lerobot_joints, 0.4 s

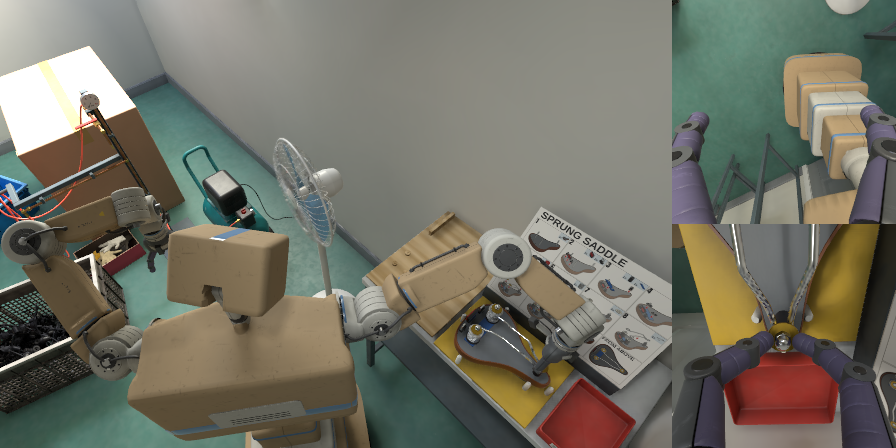R joints 160 60 65 84 51 32 168, -55 -712 123, -1 0 -100, 47 -88 0, 15, tips 0 -17 146, 0 15 147. L joints 134 34 -105 116 -84 36 -100, 331 238 264, 0 0 -100, 0 -100 0, 126, tips 0 75 146, 0 -74 147. Torso joints 496. Base. Camera -374 -193 1203, 63 -3 -77, -13 -99 -7
{"right_j1.pos": 160.5, "right_j2.pos": 59.9, "right_j3.pos": 64.6, "right_j4.pos": 84.1, "right_j5.pos": 51.3, "right_j6.pos": 31.7, "right_j7.pos": 168.5, "right_grip.pos": 12, "right_thumb_x.pos": 0.0, "right_thumb_y.pos": -17.1, "right_thumb_z.pos": 146.4, "right_index_x.pos": 0.0, "right_index_y.pos": 14.9, "right_index_z.pos": 146.6, "left_j1.pos": 133.9, "left_j2.pos": 33.8, "left_j3.pos": -104.7, "left_j4.pos": 116.4, "left_j5.pos": -83.7, "left_j6.pos": 35.7, "left_j7.pos": -100.1, "left_grip.pos": 100, "left_thumb_x.pos": 0.0, "left_thumb_y.pos": 74.6, "left_thumb_z.pos": 146.0, "left_index_x.pos": 0.0, "left_index_y.pos": -74.1, "left_index_z.pos": 146.5, "t1.pos": 496.3, "forward.pos": 0.0, "left.pos": 0.0, "turn_left.pos": 0.0}

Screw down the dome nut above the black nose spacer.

{"right_j1.pos": 160.8, "right_j2.pos": 60.2, "right_j3.pos": 63.9, "right_j4.pos": 83.8, "right_j5.pos": 52.2, "right_j6.pos": 31.6, "right_j7.pos": 166.7, "right_grip.pos": 18, "right_thumb_x.pos": 0.0, "right_thumb_y.pos": -20.1, "right_thumb_z.pos": 146.4, "right_index_x.pos": 0.0, "right_index_y.pos": 19.0, "right_index_z.pos": 146.7, "left_j1.pos": 133.9, "left_j2.pos": 33.9, "left_j3.pos": -104.7, "left_j4.pos": 116.4, "left_j5.pos": -83.7, "left_j6.pos": 35.7, "left_j7.pos": -100.2, "left_grip.pos": 100, "left_thumb_x.pos": 0.0, "left_thumb_y.pos": 74.6, "left_thumb_z.pos": 146.0, "left_index_x.pos": 0.0, "left_index_y.pos": -74.1, "left_index_z.pos": 146.5, "t1.pos": 496.3, "forward.pos": -0.3, "left.pos": 0.1, "turn_left.pos": 0.0}
